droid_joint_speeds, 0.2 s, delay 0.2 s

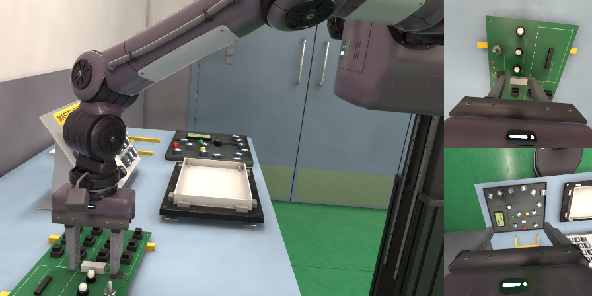R joints 3 131 -10 107 -71 37 108, 376 -484 317, 0 0 -100, 0 100 0, 110. L joints 91 33 -125 66 -58 14 -145, 575 291 28, 0 0 -100, 100 -3 0, 52. Torso joints 777. Base. Camera 411 811 378, -3 -96 -27, -100 0 9

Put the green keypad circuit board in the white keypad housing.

[0.00, 0.00, 0.00, 0.00, 0.00, 0.00, 0.00, 0.00, -0.01, 0.00, 0.00, -0.01, 0.01, 0.00, 0.00, 0.89, 0.000, 0.000, 0.000, 0.00]
